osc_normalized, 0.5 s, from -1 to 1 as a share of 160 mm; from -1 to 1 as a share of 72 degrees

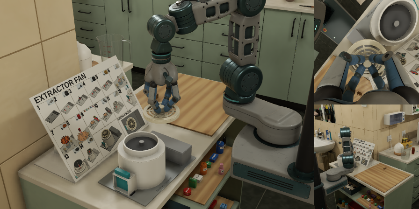R 402 184 194, 0 -1 -100, 100 -3 0, 18, tips 0 -18 157, 21 0 157, 0 19 157, -17 0 155. Base. Camera -161 1140 797, 46 -75 -47, -86 -51 -1

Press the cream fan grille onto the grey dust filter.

[-0.043, 0.608, 0.001, 0.000, 0.000, 0.000, 0.96, 0.000, -0.019, 0.007, 0.025, 0.000, 0.018, 0.000, 0.025, 0.012, -0.032, 0.000, 0.019, 0.000, 0.000, 0.000]
